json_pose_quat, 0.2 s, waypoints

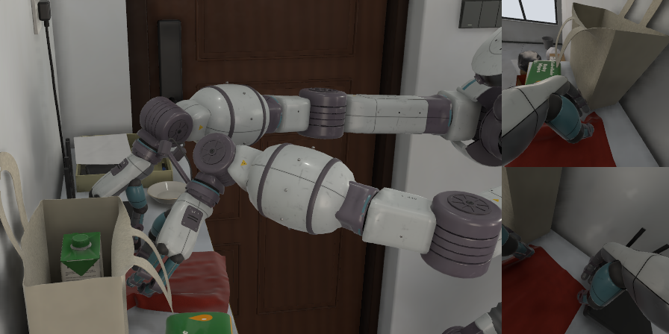R 1056 105 1009, -4 6 -100, 99 16 -3, 26, tips 21 35 153, 30 82 155, 6 81 155. L 1026 274 1022, 60 -20 -77, -7 -98 20, 27, tips 21 -34 153, 30 -82 154, 6 -82 154. Camera 1044 1404 1679, -18 -91 -37, -98 19 1
{"right": {"position": [1.056, 0.105, 1.009], "rotation": [0.034, -0.649, -0.760, -0.012], "gripper": 0.026, "thumb": [0.021, 0.035, 0.153], "index": [0.030, 0.082, 0.155], "middle": [0.006, 0.081, 0.155]}, "left": {"position": [1.026, 0.274, 1.022], "rotation": [0.108, 0.941, -0.002, 0.321], "gripper": 0.027, "thumb": [0.021, -0.034, 0.153], "index": [0.030, -0.082, 0.154], "middle": [0.006, -0.082, 0.154]}}

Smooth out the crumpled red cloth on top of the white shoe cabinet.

{"right": {"position": [1.037, 0.099, 1.027], "rotation": [0.033, -0.648, -0.760, -0.025], "gripper": 0.027, "thumb": [0.021, 0.034, 0.153], "middle": [0.006, 0.082, 0.155]}, "left": {"position": [1.007, 0.275, 1.043], "rotation": [0.118, 0.946, -0.022, 0.300], "gripper": 0.028, "thumb": [0.022, -0.034, 0.153]}}
